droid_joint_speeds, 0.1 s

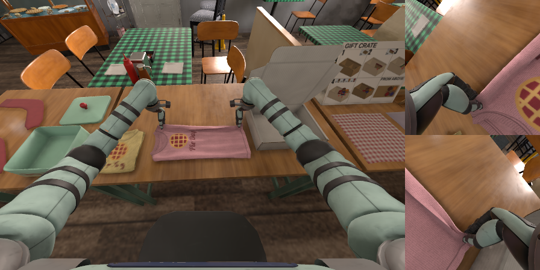R joints 57 29 -31 71 83 -118 70, 565 -177 29, -50 -1 -87, 87 2 -50, 0, tips 14 31 105, 18 42 106, 4 40 105. L joints 54 30 -27 75 83 -121 73, 556 195 28, -50 -2 -87, -87 -2 50, 0, tips 12 -28 105, 18 -40 105, 3 -42 106. Torso joints 230. Base. Head 0 47. Camera 146 0 542, 57 0 -82, 0 -100 0

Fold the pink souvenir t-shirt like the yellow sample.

[-0.02, 0.00, -0.01, 0.02, -0.01, 0.00, 0.01, 1.00, -0.020, -0.200, 0.080, 0.020, 0.180, 0.060, 0.000, 0.140, 0.030, 0.00, 0.00, 0.00, 0.00, 0.00, 0.00, 0.00, 1.00, -0.020, 0.200, 0.080, 0.020, -0.180, 0.060, -0.010, -0.140, 0.030, 0.000, 0.000, 0.000, 0.00, 0.00, 0.00]
